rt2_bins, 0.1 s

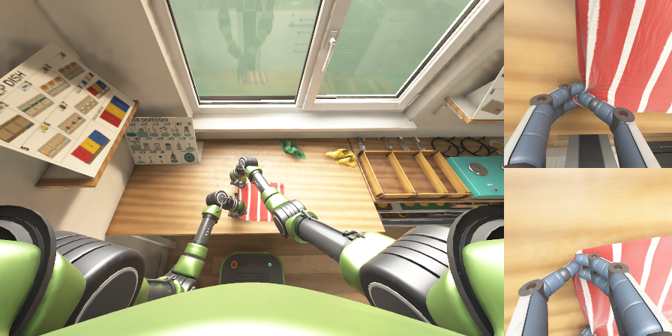R 546 61 796, 0 -13 -99, -1 -99 13, 0, tips 0 -18 142, 12 -9 142, -12 -8 142. L 370 64 797, 0 -8 -100, -1 -100 8, 0, tips 0 -6 141, 12 -12 146, -12 -20 143. Base. Head 0 58. Camera 100 1 1709, 53 0 -85, 0 -100 0

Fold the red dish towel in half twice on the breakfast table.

0 128 127 132 128 128 128 255 128 128 128 128 128 128 128 128 128 129 128 132 128 128 128 255 128 128 128 128 128 128 128 128 128 128 128 128 128 128
